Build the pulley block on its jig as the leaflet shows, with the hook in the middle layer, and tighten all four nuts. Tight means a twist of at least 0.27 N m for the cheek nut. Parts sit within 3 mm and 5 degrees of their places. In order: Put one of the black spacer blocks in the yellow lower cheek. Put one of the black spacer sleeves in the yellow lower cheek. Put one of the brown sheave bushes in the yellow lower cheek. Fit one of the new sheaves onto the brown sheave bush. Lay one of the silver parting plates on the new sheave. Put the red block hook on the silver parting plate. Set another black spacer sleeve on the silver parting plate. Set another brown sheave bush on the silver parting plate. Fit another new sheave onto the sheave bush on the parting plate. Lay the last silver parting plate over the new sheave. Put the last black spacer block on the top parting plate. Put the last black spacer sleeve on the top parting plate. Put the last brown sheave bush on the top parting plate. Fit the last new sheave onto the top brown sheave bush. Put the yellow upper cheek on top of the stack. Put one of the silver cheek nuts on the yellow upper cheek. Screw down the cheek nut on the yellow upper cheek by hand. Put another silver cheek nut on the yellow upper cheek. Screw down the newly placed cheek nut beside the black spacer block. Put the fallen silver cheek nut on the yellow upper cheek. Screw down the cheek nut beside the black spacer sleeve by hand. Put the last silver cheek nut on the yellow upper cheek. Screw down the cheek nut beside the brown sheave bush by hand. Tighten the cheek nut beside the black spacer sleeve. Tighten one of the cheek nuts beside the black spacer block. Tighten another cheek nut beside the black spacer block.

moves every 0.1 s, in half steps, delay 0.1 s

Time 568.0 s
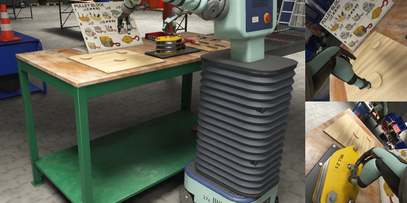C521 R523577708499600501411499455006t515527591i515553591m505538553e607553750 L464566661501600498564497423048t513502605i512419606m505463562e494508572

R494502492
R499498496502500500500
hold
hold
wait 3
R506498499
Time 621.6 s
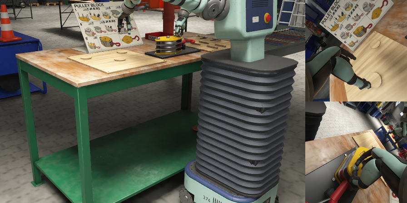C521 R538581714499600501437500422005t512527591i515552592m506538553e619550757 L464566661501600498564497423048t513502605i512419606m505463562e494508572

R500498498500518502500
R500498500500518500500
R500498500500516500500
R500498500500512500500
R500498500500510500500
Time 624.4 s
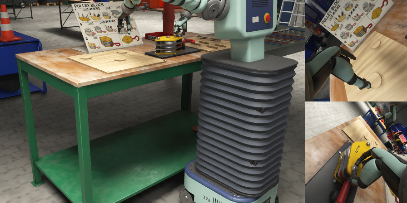C521 R539581715498600501418499442006t513526591i516552592m506538552e622550759 L464566661501600498564497423048t513502605i512419606m505463562e494508572

Rt500498500i500503500
Rt500498500i499503500
Rt500492501i499506500m500499502
Rt500493499i499505499m500499506
R504496499t500495499m500499507
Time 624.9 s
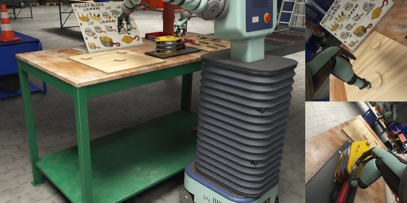C521 R539581715498600501418499443013t513521591i515557592m506537553e622550759 L464566661502600498564497423048t513502605i512419606m505463562e494508572

Rm500500507
Rt501500500
R502494499t501501500
R502490499m499500502
R502488499
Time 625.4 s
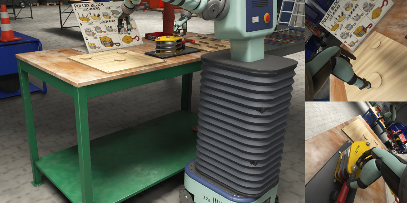C521 R539581714498600501418499443017t514519590i514560591m506537561e622549759 L464566661502600498564497423048t513502605i512419606m505463562e494508572

R502482500500498500500
R499472504500492500500
R493470511500484500500
R482478523500476500500
R474490531500472500500
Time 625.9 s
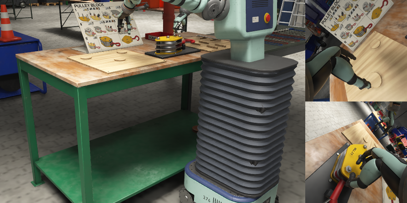C521 R536575717499600501425500433016t514519590i514560591m505536563e619545759 L464566661501600498564497423048t513502605i512419606m505463562e494508572

R474508531500470500500
R482520525500472500500
R495526513500480500500
R503524503502490500500
R504512499502496500500
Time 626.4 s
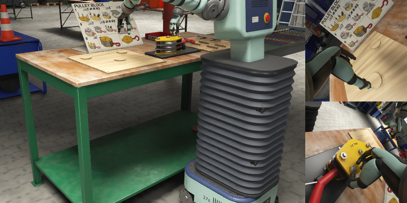C521 R532580722499600500441500419016t514519590i514560591m505536563e614548756 L464566661502600498564497423048t513502605i512419606m505463562e494508572

hold
hold
R502498500t500501500i500499500
R500500500t500505500i500495500
hold
R502498499500500502500i500495500
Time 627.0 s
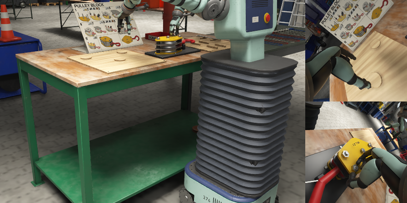C521 R531581722499600501442500419014t514520590i514558591m505536563e613549756 L464566661502600498564497423048t513502605i512419606m505463562e494508572

Ri500495500
R504496501i501495500
Rt501502500i501495500
Rt500503500i500500499
Ri500500499
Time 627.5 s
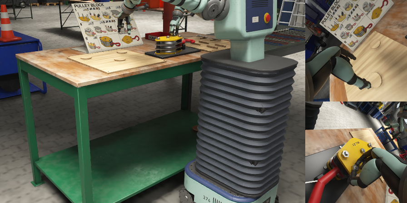C521 R531581722498600501442500419006t515525590i515552592m505536563e614549756 L464566661502600498564497423048t513502605i512419606m505463562e494508572

Rt500499500i500498499
Rt501510495i502486494m500500498
Rt503521487i505477484m501500497
Rt504528480i507472476
Rm500500497
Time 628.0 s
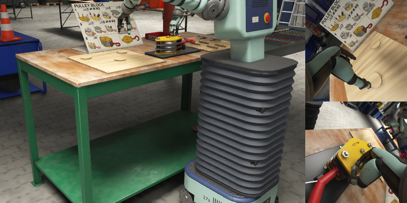C521 R531581722498600501442500419005t515527590i515552592m505536560e614549756 L464566661502600498564497423048t513502605i512419606m505463562e494508572

R504498501500502500500t504528479i507472475m500500497
R504498501500512500500
R504498501500522500500m500500497
R504498501500528500500
R504498501500528500500
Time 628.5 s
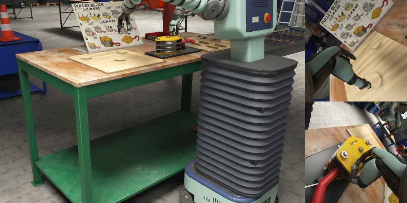C521 R532581723499600501433500426004t515528590i515553593m505536556e615549756 L464566661502600498564497423048t513502605i512419606m505463562e494508572

R504498501500528500500i507471474m500500498
R502498500500528500500
R502498500500528500500
R502498500500528502500m500501499
R502498500500528502500
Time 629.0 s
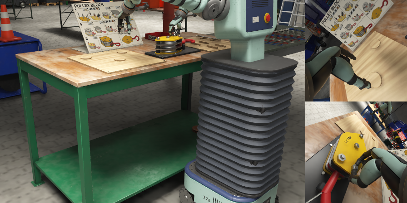C521 R532581723499600501414500449004t515528591i515553593m505537554e619548758 L464566661501600498564497423048t513502605i512419606m505463562e494508572

R502498500500528500500
R502498500500528500500
R502498500500528500500
R502498500500528500500
R502500500500528500500
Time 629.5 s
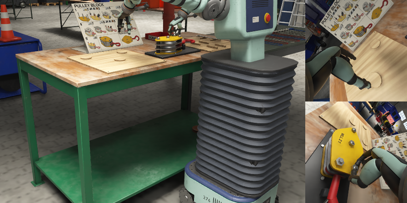C521 R532581723499600502404500471004t515528591i515553593m505537553e621547759 L464566661501600498564497423048t513502605i512419606m505463562e494508572

R502500500498528500500
R502500500498528500500
R503500503500528500500
R503498503500528500500
R503498503500528500500
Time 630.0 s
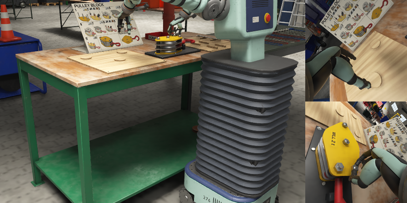C521 R533581722499600501400499498004t514528591i515553593m505537553e620546759 L464566661502600498564497423048t513502605i512419606m505463562e494508572

R504498501500528500500e489504495
R503498503500528500500
R503498503500526500500
R501498502500520500500
R501498502500514500500
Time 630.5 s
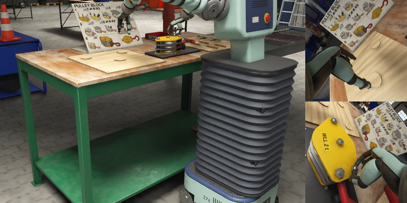C521 R533581722499600501403499523004t513528591i515553593m505537553e618546758 L464566661501600498564498423048t513502605i512419606m505463562e494508572

R503498503500510498500
R502498500500496500500
hold
hold
hold
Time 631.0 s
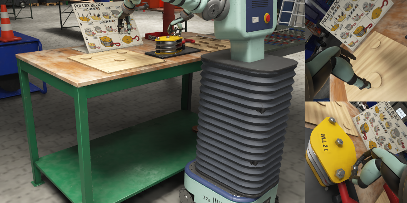C521 R533581722499600501403499525004t513528591i515553593m505537553e617546758 L464566661501600498564497423048t513502605i512419606m505463562e494508572

hold
R504498501500504500500
R504498501500510500500
R504498501500512500500
R504498501500512500500
R502498500500512500500
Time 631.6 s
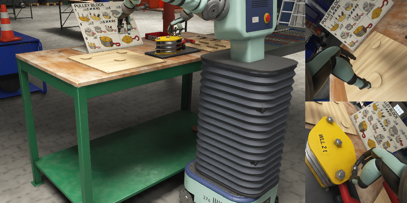C521 R533581722499600501405498530004t513528591i515553593m505537553e617545758 L464566661502600498564497423048t513502605i512419606m505463562e494508572

R501498502500512500500
R501498502500508500500
hold
Rt507527478m500500499
hold
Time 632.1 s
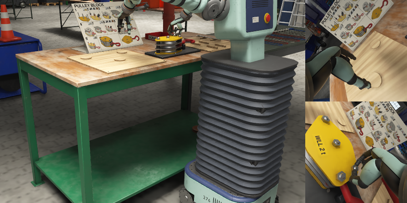C521 R533581722499600501407499537004t513528591i515553593m505537553e615545758 L464566661501600498564498423048t513502605i512419606m505463562e494508572

R502498500500500500500
hold
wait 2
R502498500500500500500
hold
hold
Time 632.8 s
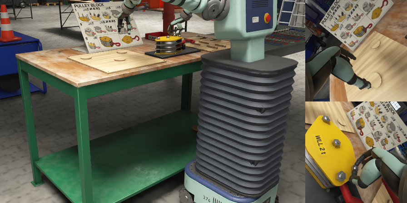C521 R533581722499600501407499536004t513528591i515553593m505537552e615545758 L464566661501600498564497423048t513502605i512419606m505463562e494508572

hold
Rt507527480i506472475
R502498500500502500500t504514492i503484490
R502498500500504500500t500499500i500499500
Ri500501500
Rt501499500i501502500
R504496501t500498500i500503500
Rt500497500i500504500
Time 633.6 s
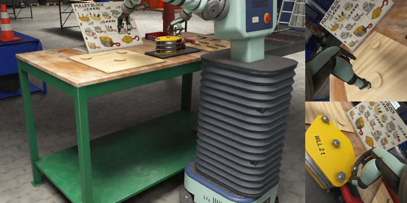C521 R533581722499600501407499537007t513526591i515554593m505537552e615545758 L464566661501600498564497423048t513502605i512419606m505463562e494508572

Rt500491500i499508499m500499504
Rt501493500i499505499m500500505
Rt501496500m500501506
Rm500500505
Rm500500504
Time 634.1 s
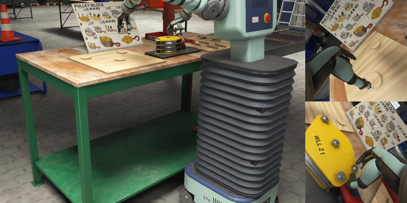C521 R533581722499600501407499537018t514518591i514560592m505537558e615545758 L464566661502600498564497423048t513502605i512419606m505463562e494508572

Rm500499503
Rm500500502
hold
Rm500500501
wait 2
R502500500500500498500
R500500500500494498500
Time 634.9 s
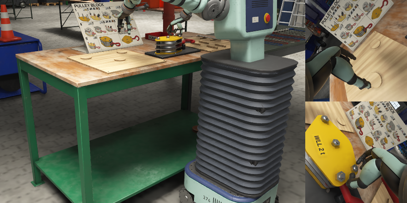C521 R533581722500600501407499537017t514519591i514560592m505537562e615545757 L464566661501600498564497423048t513502605i512419606m505463562e494508572

R500500498500468498500
R502498499500438500500
R502498500500426500500
R501498502500424500500
R502498500500422500500
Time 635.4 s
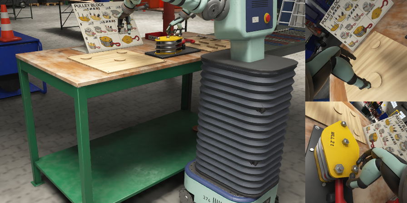C521 R532582722501600502400501492017t514519591i514560591m505537562e619546759 L464566661501600498564497423048t513502605i512419606m505463562e494508572

R502498500498422501500e495514495
R502498499498424501500
R504498499500430500500
R502498499500456500500
R502498500500484500500
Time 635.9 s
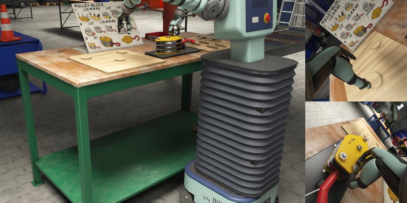C521 R532582722499600501428500431017t514519591i514560592m505537562e617548758 L464566661502600498564497423048t513502605i512419606m505463562e495507572

hold
hold
hold
R504498499500494502500t500503500i500497500
R504496499500490502500t500505500i500495500
R504496501500492500500i500495500
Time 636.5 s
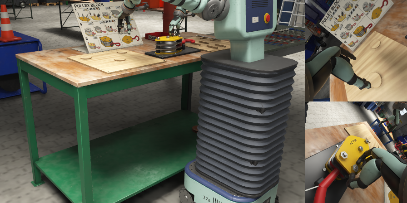C521 R532582722498600500433499426015t514520591i514559592m505537562e616548757 L464566661501600498564497423048t513502605i512419606m505463562e495507572

Rt501503500i501495500
Ri501495500
Rt501502500i501495500
Rt500502500i500499500
Rt500503500i500501500
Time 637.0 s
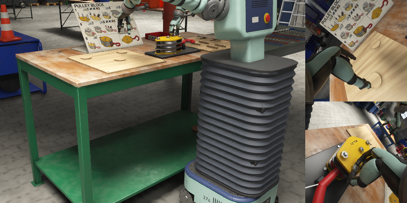C521 R532581722499600500435499424008t515524591i515553592m505537562e615548757 L464566661502600498564497423048t513502605i512419606m505463562e495507572

Rt500503500
Rt500504498i501494497
Rt501515491i503482489m500500498
R502498499t503524482i506474480m500500497
Rt504527480i506473477
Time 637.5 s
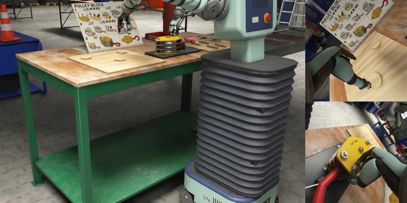C521 R532582722499600500435499424005t515527590i515552592m505537562e615548757 L464566661502600498564497423048t513502605i512419606m505463562e495507572

Rt504528479i506473477m500500497
R504498501500502500500m500500497
R502498499500508500500
R502498499500514500500i507472476m500500497
R502498500500516500500
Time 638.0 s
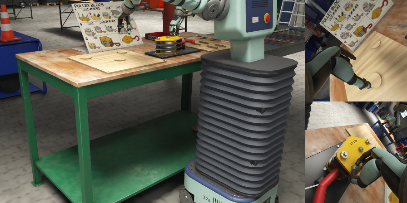C521 R532581722499600501432500426004t514528591i515552592m505537557e616548757 L464566661501600498564497423048t513502605i512419606m505463562e495507572

R502498500500518500500
R502498500500518502500m500500498
R502498500500518502500
R501498502500518500500
R501498502500518500500t507527478m500501499
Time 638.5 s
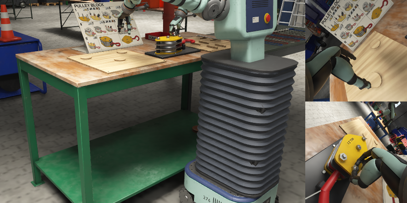C521 R532581722498600501422499438004t512528591i515553592m505537554e618547758 L464566661501600498564497423048t513502605i512419606m505463562e494508572

R502498500500498500500
hold
hold
hold
hold
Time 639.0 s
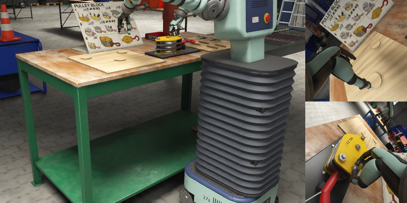C521 R532581722499600500420499440004t513528591i515553592m505538553e619547758 L464566661501600498564497423048t513502605i512419606m505463562e494508572

Rt505523484i505476482
Rt502510495i502489495
Rt500499500i500501500
Rt500499500
R504498499t500498500i499502500
Rt500498500i499503500
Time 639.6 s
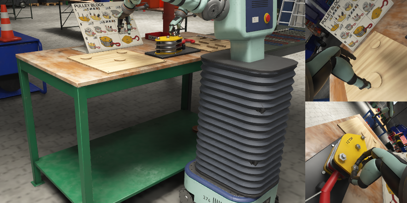C521 R532581722499600500420499440007t513526591i515554592m505538553e619547758 L464566661502600498564497423048t513502605i512419606m505463562e495508572

R502496499t500494500i499505500m500500501
Rt500492499i499507499m500499504
Rt500494500i499504499m500499506
Rt501497500m500499506
Rm500500505
Rt501500500
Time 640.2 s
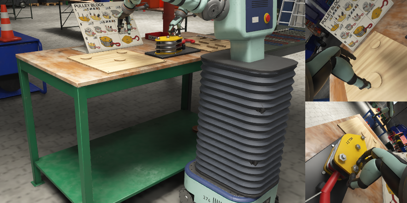C521 R532581722499600500420499440017t513519591i514560591m505537559e619547758 L464566661502600498564497423048t513502605i512419606m505463562e495507572

Rm500500502
hold
Rm500500501
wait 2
R502498500500484500500t501505500i501495500
R500498500502472500500
R500496500502480500500
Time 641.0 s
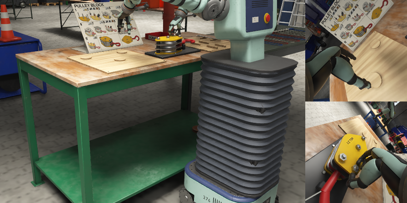C521 R532581722499600500423499436016t514519591i514559591m505537562e618547758 L464566661501600498564497423048t513502605i512419606m505463562e495507572

Ri500495500
Rt500501500i500495500
Rt500502500i500495500
Rt500503500i501495500
Rt500503500i500501500
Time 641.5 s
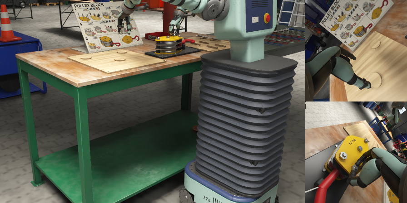C521 R532581722499600501429500429006t515525591i515552592m505537562e616547757 L464566661502600498564497423048t513502605i512419606m505463562e495507572

R502498500t500504498i501494497
Rt502516491i504484489m500500498
Rt503525482i506475480m500500497
Rt504528479i507474477
Ri507473477m500500497
Rt504529478i507473476m500500497
Rt504528478
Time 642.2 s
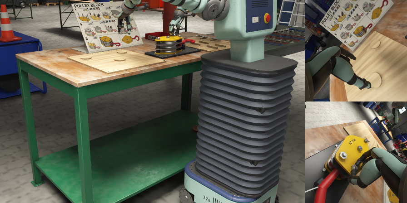C521 R532581722499600501429500429005t515527591i515552592m505537559e616547757 L464566661501600498564497423048t513502605i512419606m505463562e495507572

R502498499500506500500m500500497
R502498499500514500500
R502498499500518502500
R504498499500518502500i507472475m500500498
R504496499500518500500
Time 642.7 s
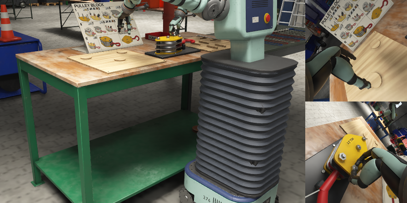C521 R532581722498600501422500437004t514527591i515552592m505537555e617547758 L464566661501600498564497423048t513502605i512419606m505463562e495507572

R502496500498518500500
R502496500500518500500m500501499
R502498500500498500500
R502498500
hold
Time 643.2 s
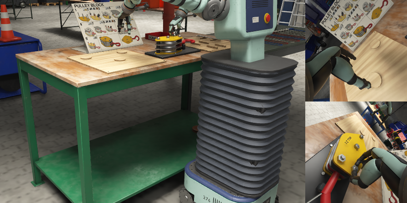C521 R532581722499600501418500443005t513527591i515552592m505538553e619546759 L464566661501600498564497423048t513502605i512419606m505463562e495507572

hold
hold
R504496499500508500500
R504496499500516500500
R504498499500518500500
R504498501500518500500
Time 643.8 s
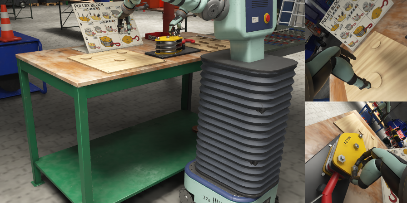C521 R532581722499600501415500448005t512527591i515552592m505538553e619546759 L464566661502600498564497423048t513502605i512419606m505463562e495507572

R502498500500518500500
R502498500500518500500
R502498500500518500500t510528477m500500499
R504498501500518500500
R503498503500518502500
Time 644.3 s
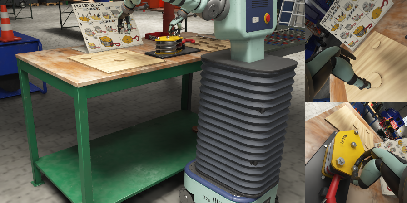C521 R532581722499600501407500462005t510527591i516552592m505538553e620545759 L464566661501600498564497423048t513502605i512419606m505463562e494508572

R503498503500518502500
R501498502502518500500
R501498502502516500500
R501498502500512500500
hold
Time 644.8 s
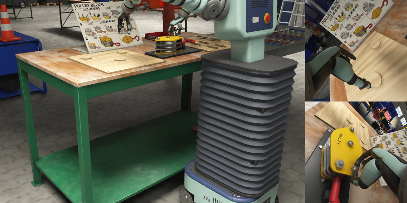C521 R532581722499600502403499476005t510527591i516552592m505538552e621545760 L464566661501600498564498423048t513502605i512419606m505463562e494508572

hold
R502498500500500500500
hold
Rt511528476
hold
R502498500500500500500
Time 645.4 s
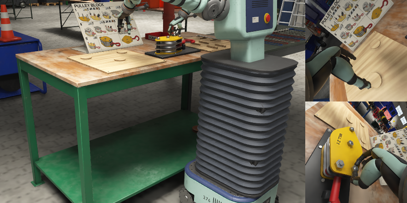C521 R532581722499600502403500476005t510527591i516552592m505538552e621544760 L464566661501600498564497423048t513502605i512419606m505463562e494508572

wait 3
Rt511528477i506472476
Rt507515491i502484491
Rt500499500i500499500
Ri500501500
Rt500498500i500503500
Rt501498500i500503500
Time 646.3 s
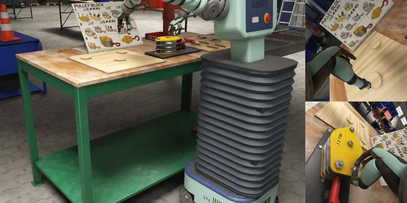C521 R532581722499600502403500475006t510526591i516552593m505538552e620544760 L464566661502600498564497423048t513502605i512419606m505463562e494508572

Rt501497500i500504500
Rt501491499i499508499m500499504
Rt501488500i498512499m500498506
Rt502490500i498509499m500499507
R504496499m500500505
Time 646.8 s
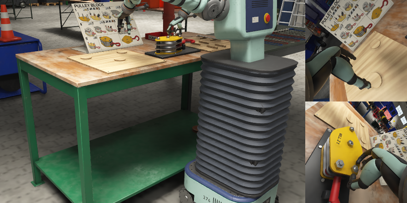C521 R532581722499600502403500476021t511516591i515563592m505536557e620544760 L464566661502600498564497423048t513502605i512419606m505463562e495507572

Rt501499500i499501500m500501504
hold
R502496500m500500502
R501494502500502500500
R503492503500504500500
R504486501
